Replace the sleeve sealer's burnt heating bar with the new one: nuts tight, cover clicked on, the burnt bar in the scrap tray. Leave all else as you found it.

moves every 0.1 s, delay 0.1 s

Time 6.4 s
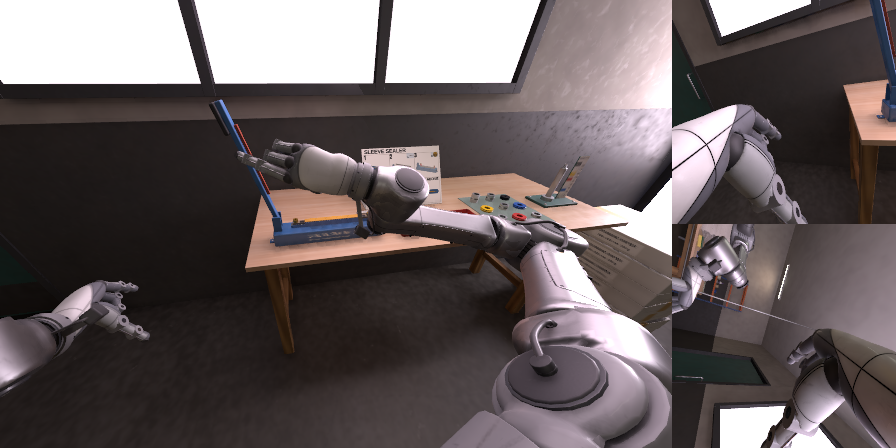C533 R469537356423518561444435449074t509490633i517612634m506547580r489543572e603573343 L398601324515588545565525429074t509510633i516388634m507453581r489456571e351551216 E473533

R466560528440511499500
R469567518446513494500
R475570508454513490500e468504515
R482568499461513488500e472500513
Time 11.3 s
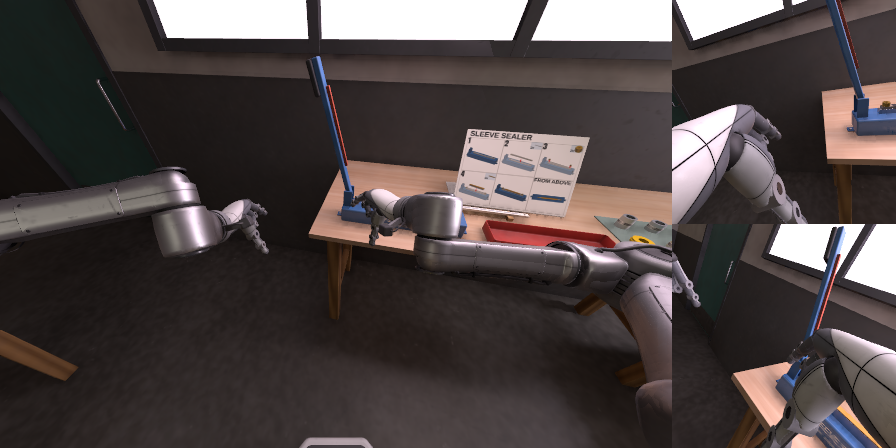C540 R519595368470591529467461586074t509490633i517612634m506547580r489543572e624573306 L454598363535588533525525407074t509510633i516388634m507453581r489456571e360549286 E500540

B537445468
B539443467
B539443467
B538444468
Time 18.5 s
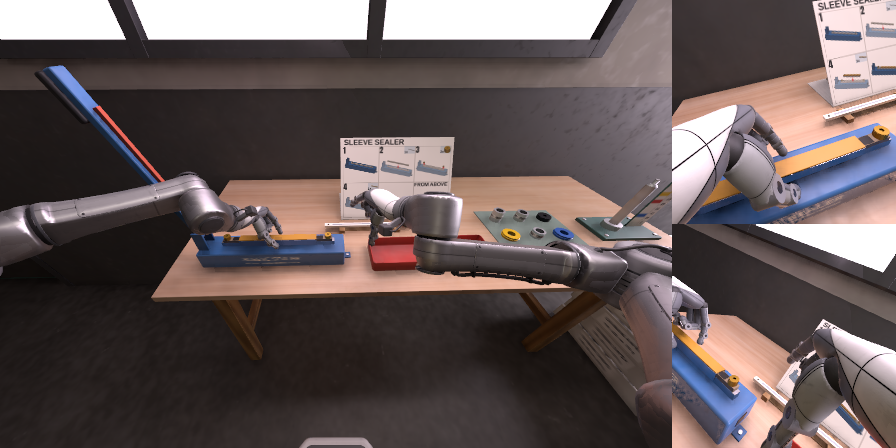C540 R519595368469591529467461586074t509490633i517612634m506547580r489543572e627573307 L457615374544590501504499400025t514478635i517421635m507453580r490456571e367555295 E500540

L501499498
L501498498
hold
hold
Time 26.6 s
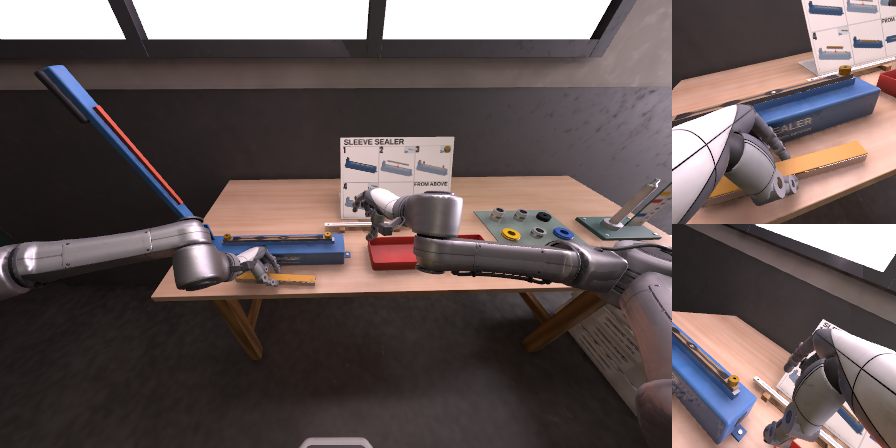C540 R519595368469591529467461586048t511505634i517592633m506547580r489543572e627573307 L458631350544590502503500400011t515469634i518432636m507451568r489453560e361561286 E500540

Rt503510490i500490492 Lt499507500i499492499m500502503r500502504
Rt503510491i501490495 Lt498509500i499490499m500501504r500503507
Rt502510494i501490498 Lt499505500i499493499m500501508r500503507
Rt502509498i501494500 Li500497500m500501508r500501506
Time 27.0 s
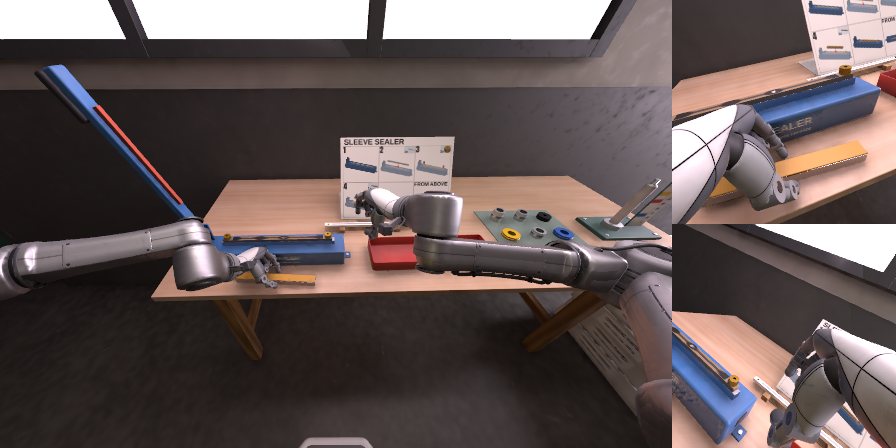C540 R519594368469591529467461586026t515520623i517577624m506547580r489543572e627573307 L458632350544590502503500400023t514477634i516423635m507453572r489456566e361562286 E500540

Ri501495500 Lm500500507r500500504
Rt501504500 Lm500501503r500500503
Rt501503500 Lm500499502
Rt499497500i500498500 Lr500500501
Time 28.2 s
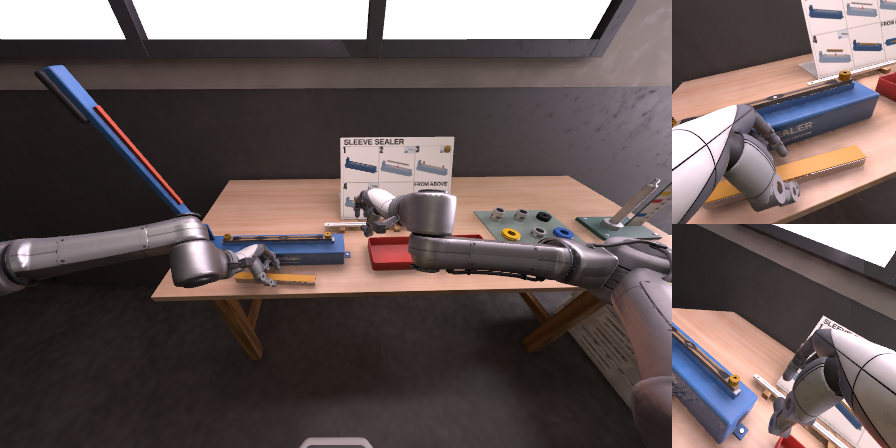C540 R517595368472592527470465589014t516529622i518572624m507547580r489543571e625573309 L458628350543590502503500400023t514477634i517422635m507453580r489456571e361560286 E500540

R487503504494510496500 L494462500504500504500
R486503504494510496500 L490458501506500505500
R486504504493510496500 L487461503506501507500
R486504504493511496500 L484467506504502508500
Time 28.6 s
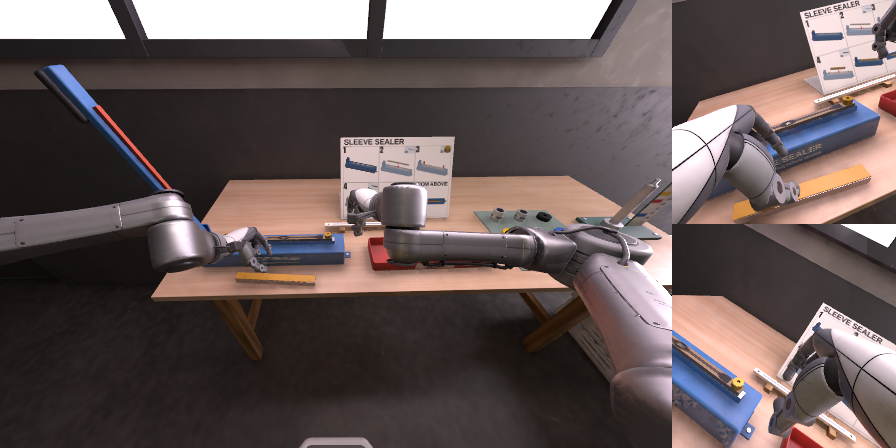C540 R511598370481596521484476596014t516529622i518572624m507547580r489543571e611573320 L453610351536593509503509400023t514477634i517422635m507453580r489456571e359548282 E500540

R486503505494511496500 L480476511502504508500
R485503505494511496500 L476484516501505509500
R485504504493511496500e467494517 L472491520499506510500
R486505504493511496500e468493515 L471496522498507510500
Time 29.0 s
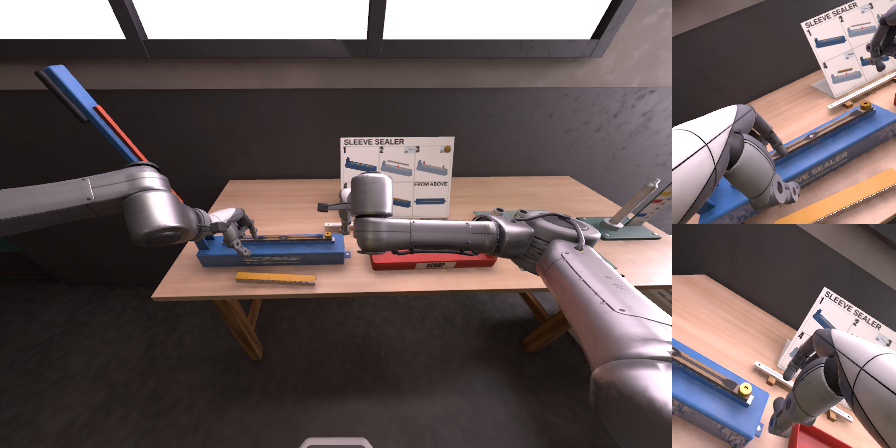C540 R505599372489598515497485599014t516529622i518572624m507547580r489543571e600572325 L444603357525596509496510401023t514477634i517422635m507453580r489456571e358541279 E500540

R486504504493510496500 L469499522498507511500
R487503504494510496500 L468500522497507511500
R488503504494510496500 L469499522497506511500
R489503503495509497500 L473500520498506510500
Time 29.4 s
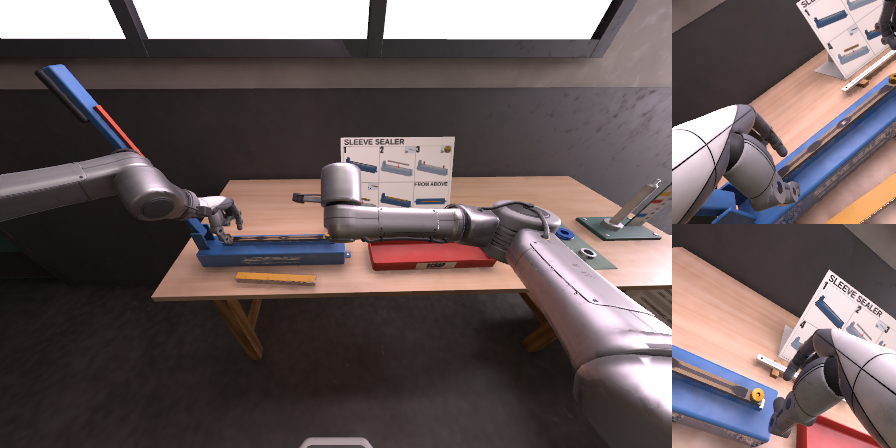C540 R499602374497600504514496599014t516529622i518572624m507547580r489543571e584569331 L427603367509600501483503401023t514477634i517422635m507453580r489456571e358539279 E500540

R492502502496507498500e479493506 L479500515499505508500
R495501501497505498500e486490505 L487500510499503506500
Re492493503 L495499504
R500499499
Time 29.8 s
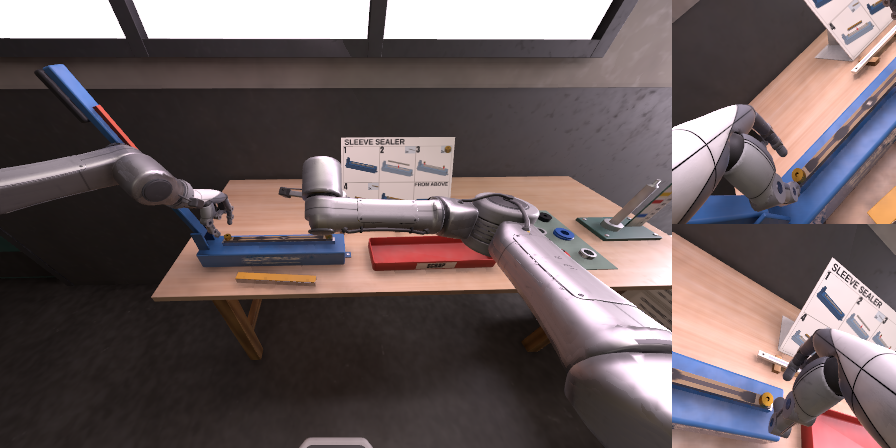C540 R496603375500600500521500598014t516529622i518572624m507547580r489543571e578566333 L420604372500600499478499402023t514477634i517422635m507453580r489456571e360539281 E500540

L501498499501500501500
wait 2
Li500499500
Lt499504502i499493502
Lt497515502i499481502
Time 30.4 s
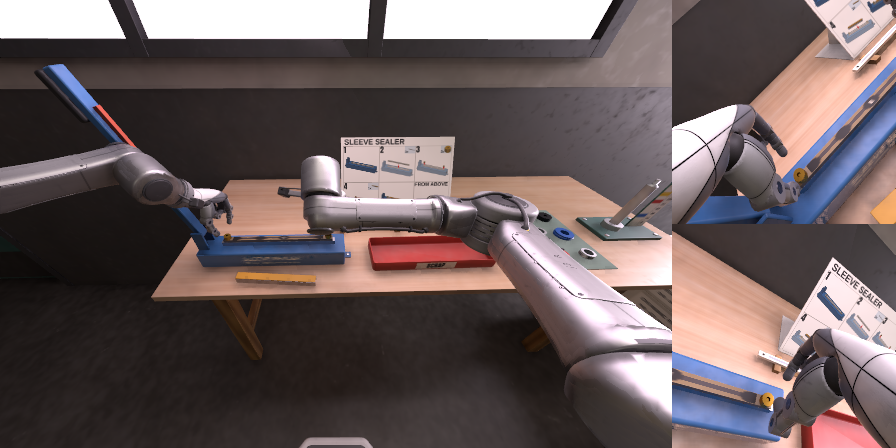C540 R496603375500600500521500598014t516529622i518572624m507547580r489543571e577566333 L420604372499600499478499402023t514477634i517422635m507453580r489456571e359539281 E500540

Lt496526501i500472500
Lt496528498i501474497
Li501484497
hold
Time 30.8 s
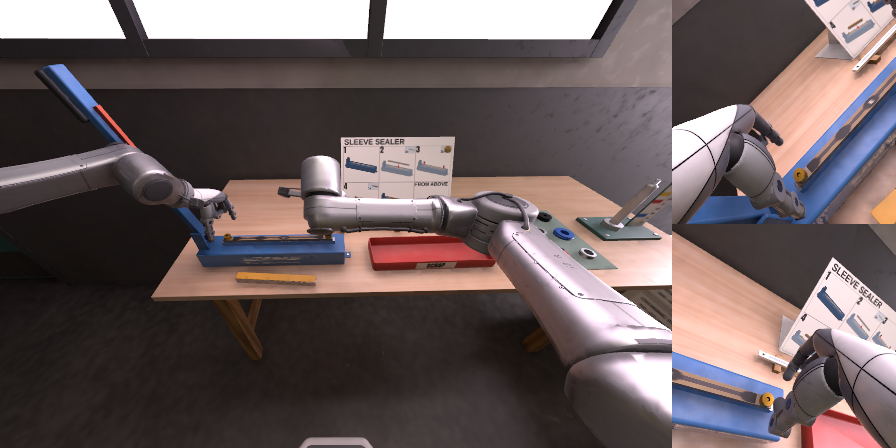C540 R496603375500600500521500598014t516529622i518572624m507547580r489543571e577566333 L420604372499600499478499402066t509505635i516392635m507453580r489456571e359539281 E500540

hold
hold
R502503499 L501502499t501497501i500502501
R502506499 L501506498t501493500i500505501
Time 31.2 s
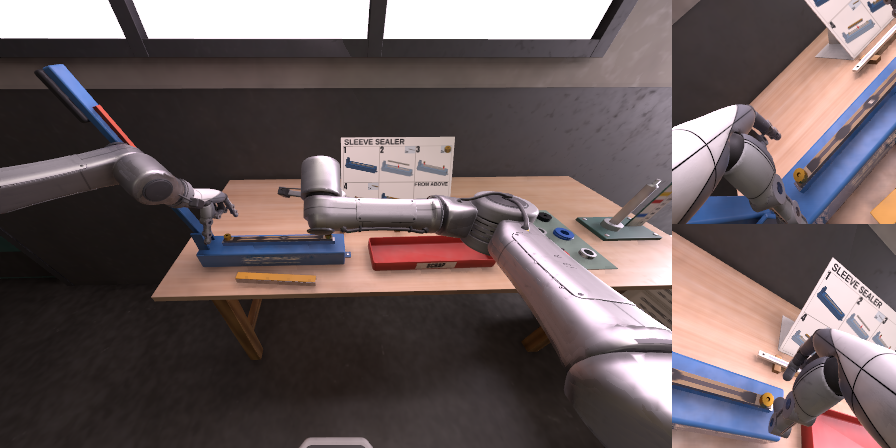C540 R496603375500600500521500598014t516529622i518572624m507547580r489543571e578567333 L420604372499600499478499402073t509509633i517388634m507453580r489456571e359539281 E500540

R502507499 L502507498t502490501i500509501
R501507498 L502507499t502490500i500510500
R501507498 L501507499t502490500i500510500
R501507498 L501507498t502490497i500510498
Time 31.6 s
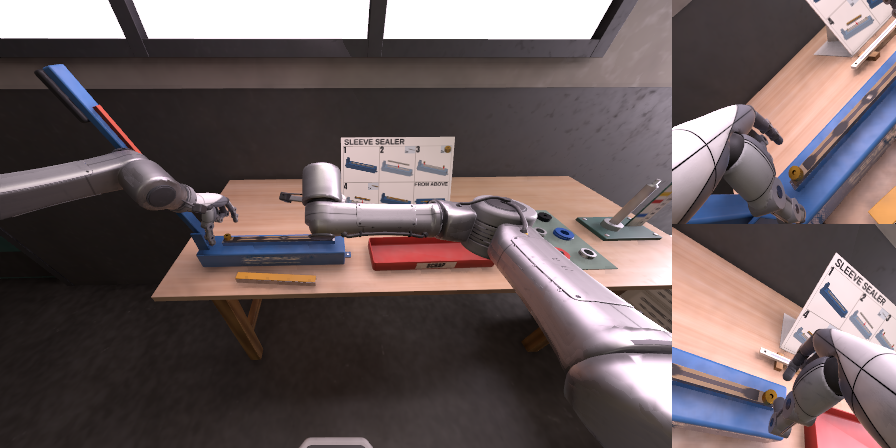C540 R496606375500600500521500598014t516529622i518572624m507547580r489543571e578568333 L420608372499600499478499402056t511498634i517399635m507453580r489456571e359540282 E500540

R502507499 L501507498t502490494i499510495
R502506499 L501506499t503490490i500511491
R501505499 L502505499t503490491i500510490
R501505499 L502505499t502490494i501510493
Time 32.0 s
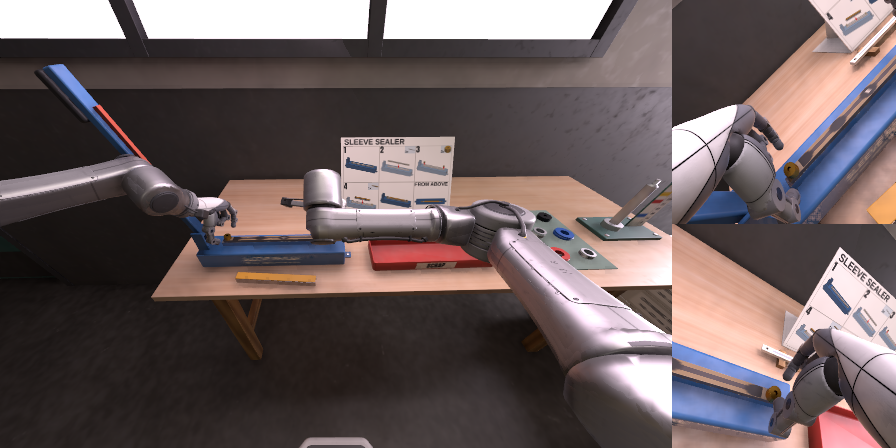C540 R496610375500600500521500598014t516529622i518572624m507547580r489543571e578571332 L420611372499600499478499402033t514483625i516415627m507453580r489456571e359542282 E500540

R501506499 L502505499t502491497i501510497
R501506499 L501505499i501510499
R502505499 L501505499i500505500
R502504499 L501504499t500498500i500504500
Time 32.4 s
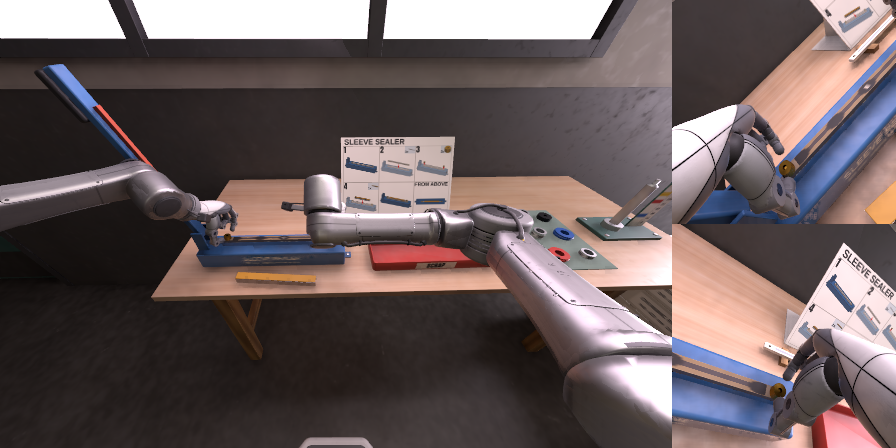C540 R497613375500600500521500598014t516529622i518572624m507547580r489543571e578572332 L421614372499600499478499402019t516475622i517426623m507453580r489456571e360543283 E500540

L501502498t500497500e501500502
R501501498 Lt499503500i500504499e501500502
Lt500494498i502510496m500500498r500500498
R501499499 L501499499t500497500i500500501m500500501r500500501
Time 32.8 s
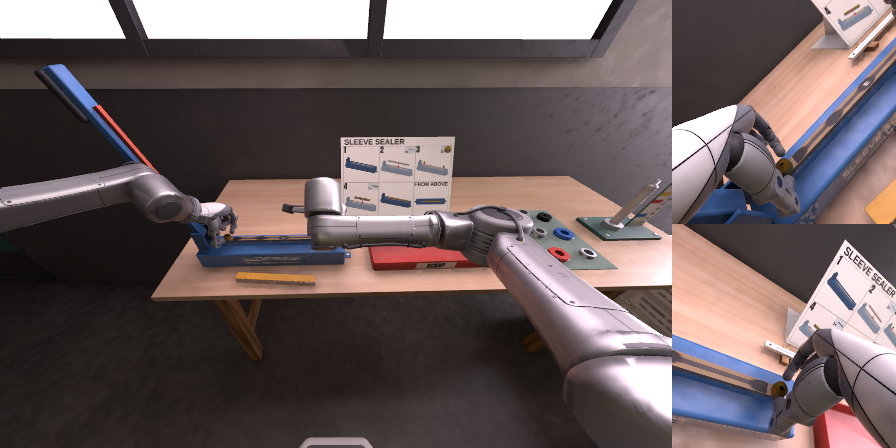C540 R497614374500600500521500598014t516529622i518572624m507547580r489543571e578573332 L421615372499600499478499402016t516474622i518431623m507453579r489456571e360543283 E500540

Lt501493499i501504499m499500500r501500500
Lt500499501i499494502m500500502r500500501
Li499497501
Li499496501
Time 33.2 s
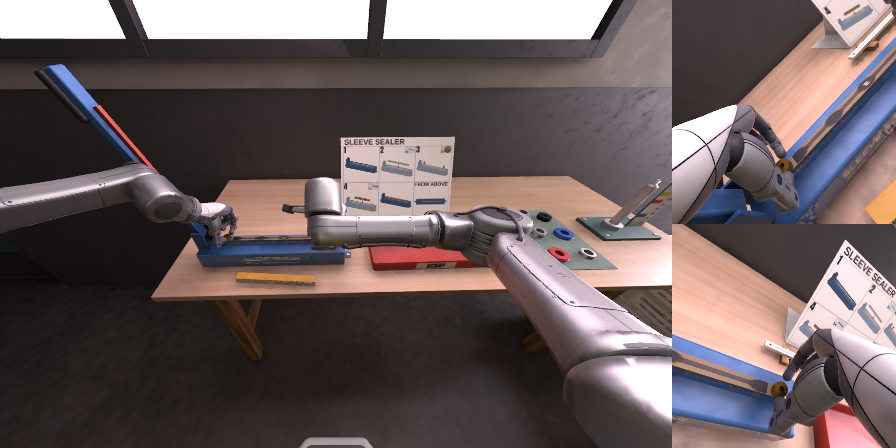C540 R497614374500600500521500598014t516529622i518572624m507547580r489543571e578573332 L420615372499600499478499402012t516469622i518429623m507453580r489456571e360543283 E500540

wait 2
Rt501504500i501496500 Lt501497500i501504500
R501498499500498500500t501505500i501495500 L501498499500499499500t501495500i501505500
R500498499t501505500i501495500 L500498499500498499500
R500499499500498500500t500502500i500495500 L500499498500497500500t501495500i500505500
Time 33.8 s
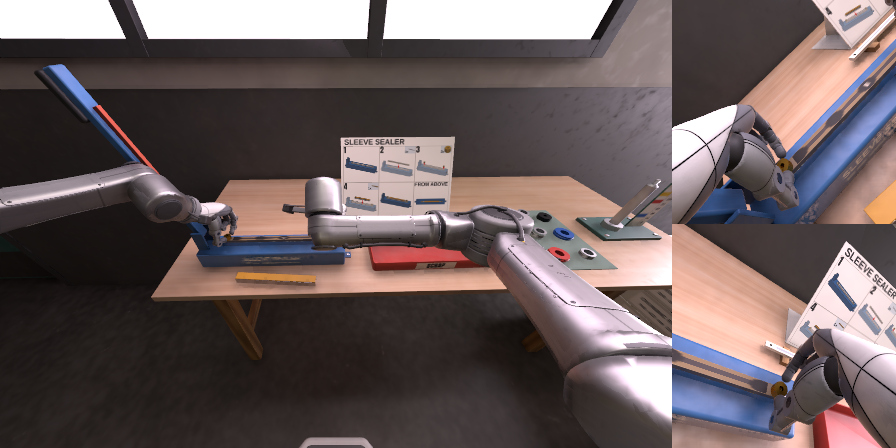C540 R497613375500600500520500598009t517532623i519568624m507547580r489543571e579573332 L420615372500600499479499402008t517467622i519432624m507453581r489456571e360543282 E500540

R500499499500496500500t500500499i500495500 L501499499500496501500t500501500i500505500
R501499500500494500500i500495500 L501499499500495500500t500497499i500503499m500500499
R501499500500489500500t500502499i500499499 L501499499500489500500t501491497i502509495m500500497r500500498
R501499499500481500500t501510497i501493496m500500499r500500498e516493498 L501499498500481500500t502482494i503514492m500500496r500500497
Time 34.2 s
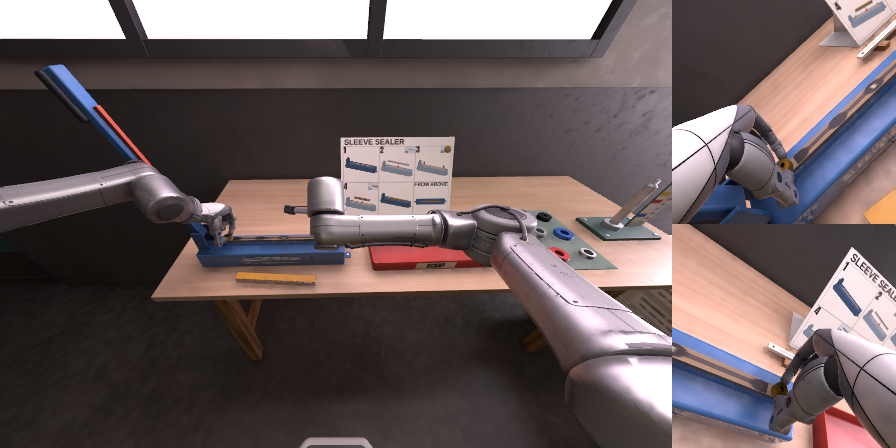C540 R496613375501600500509500600007t517532622i519564624m507547580r489543571e581572331 L420615372500600499490499401005t517465622i519434624m507453580r489456571e360543283 E500540

R501499499500472501500t501516495i502488493m500500496r500500497 L502498498500472501500t502481493i504517491r500500497
R502499499500464501500t502520493i503484491r500500497 L502498498500463501500t502480492i503519490m500500497r500500497
R502499500500455501500t502521493i504482490m500500496r500500497e534489491 L503498499500455501500t502481492m500500497r500500497
R501499500500449501500t502520493i504481490m500500497r500500497 L503498499500450501500t502480492i498520489m500500497r500500497
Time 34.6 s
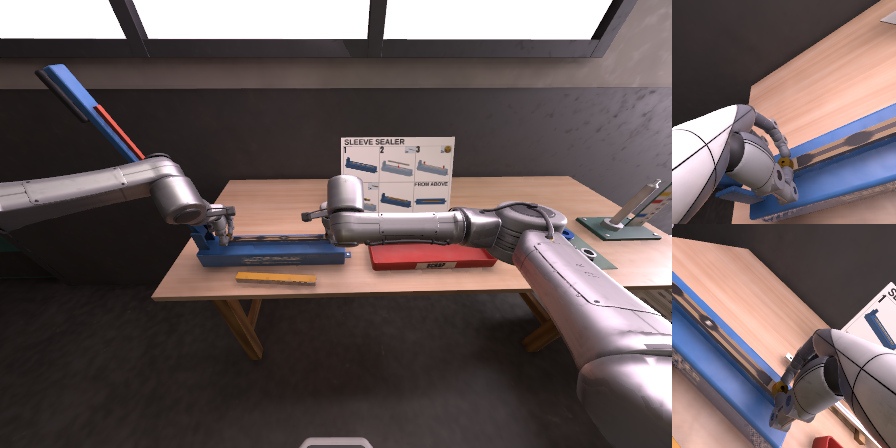C540 R497614375502600500467501594004t517535621i519564623m507547576r489543568e590569330 L420615371501600499532499405002t518463622i526436623m507453576r489456567e363543288 E500540

R502499500500448501500t502520493m500500497r500500497 L503498499500448501500t502480492m500500497r500499497
R502499499500449501500t502520493m500500497r500500497e512470499 L503498499499448501500t503480492m500500497r500499497e536510539
R502499500499450501500t501519493m500500497r500501497e503479501 L502499498499450501500e536504537
R503499500499452501500t501519493m500500497r500501497e489482506 L502499497499452501500t503479491m500500497r500499497e538490534
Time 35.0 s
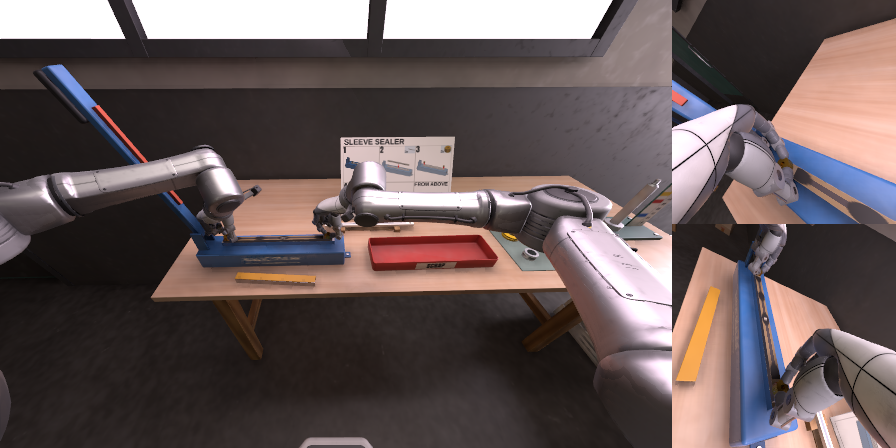C540 R496614376502600501407501537003t517537621i519564623m507547572r489544564e598558328 L420615371502600501593498462003t517463622i521435624m507453572r489455563e378547307 E500540

R503499500499452501500t501518493i504480489m500500497r500501497 L503500497498452501500e538481530
R503499500499449500500t501518493m500501497r500501498 L503499497498449501500m500499497r500499498e538481527
R502499499499446501500t501517493 L503499497499447500500e537482524
R502499498499448501500t501516494m500501499r500502499 L503499497499449500500e532486519
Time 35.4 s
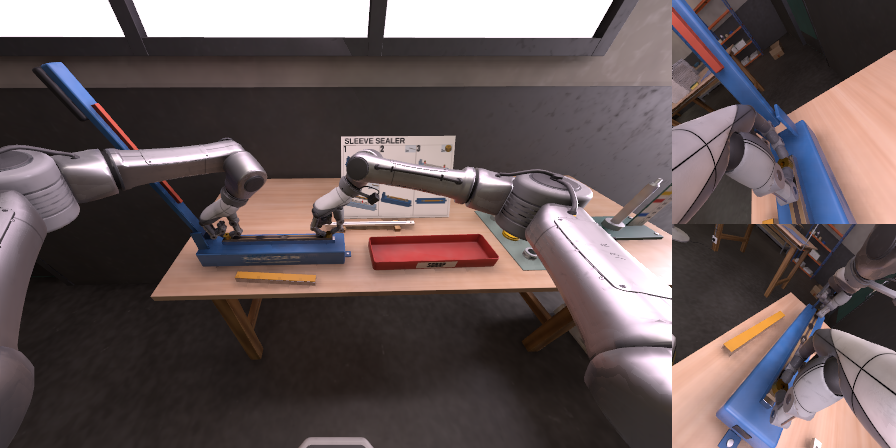C540 R496613376500600501407501463003t518538621i519566624m507548568r489545561e586557332 L420615371501600500593499536003t517463622i521435624m507452568r489454561e392539318 E500540

R503500498499453500500t501516494m500501499 L503499497500453500500e526490514
R503500498499460499500t501516494 L503499497500460500500e521493511
R503500498500467499500t501516494 L504499497500467500500e516497508
R504500498500475499500t501516494e461495503 L504499497500475500500e511501506
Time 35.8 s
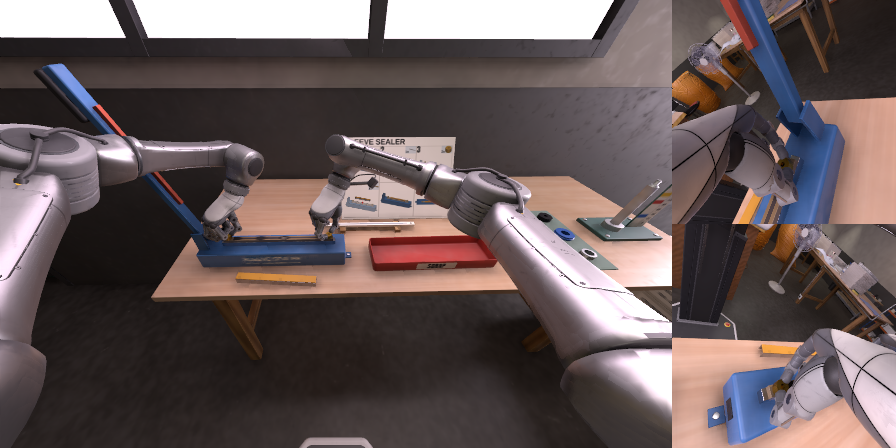C540 R495613376499600501444500417003t518538621i519566624m507549567r489547560e567557335 L421615371501600501556499583004t517463622i521435624m507452568r489454560e401534322 E500540

R504500498500482499500t501516494 L504499497500483500500e506505504
R505500499500491499500t501516494 Le504505503
Rt501516494i504478488 L504499497500498499500
R505500499t501516494
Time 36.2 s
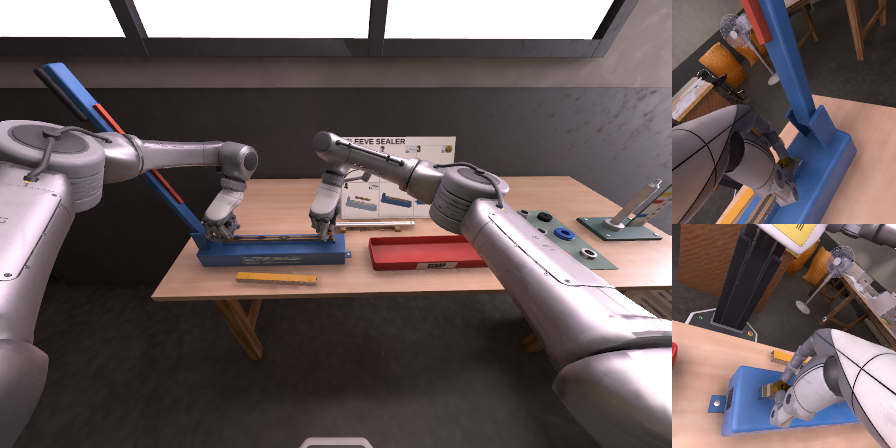C540 R495613376499600501459500409003t518538621i519566624m507549567r489547560e561555336 L421614371501600501542499591004t517464622i521436624m507452568r489454561e401534322 E500540

Rt501516494
R502499498500500500500t501517494 L502498498500500500500
Rt501517494
Rt501517493i505478487
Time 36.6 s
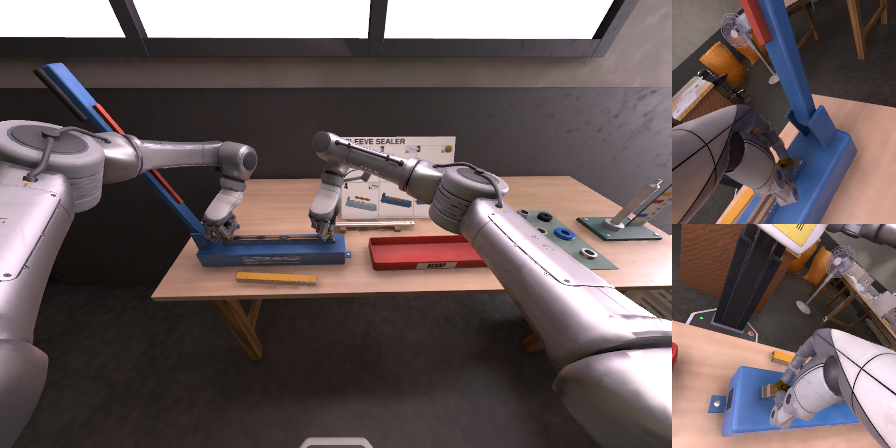C540 R494613375499600501459500409003t518537622i518565624m507549567r489547560e561555335 L420614371501600501542499591004t517464622i521436624m507452568r489454561e401534322 E500540

Rt501517493
R501499498t501517493 L501499498500500500500
Rt501517493
Rt501517493
Rt500517493
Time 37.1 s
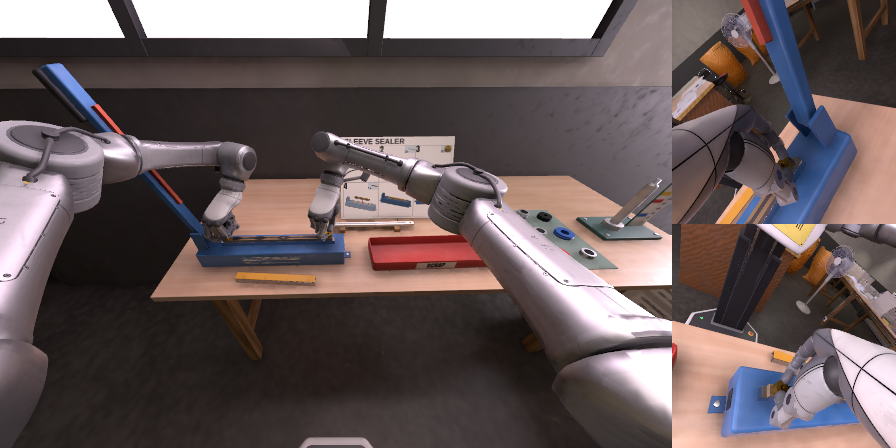C540 R494613375499600501459501409004t517537622i519565623m507549567r489547560e560555335 L420614371500600501542499591004t517464622i521436624m507452568r489454561e400535322 E500540

R501499498t500517494
Rt500517494
Rt500518493
Rt500518493
Rt500517494i504480489 Lt505479491i502519489r500499500
R502499499500501500500t500508497i502490495 L502499498500501500500t502490497i500509496
R504500500500503500500t500499500i500499500 L503499498500504500500t500501500i501500500r500501500
R504500500500508500500i499500500 L504499497500510500500i501500500r500501500
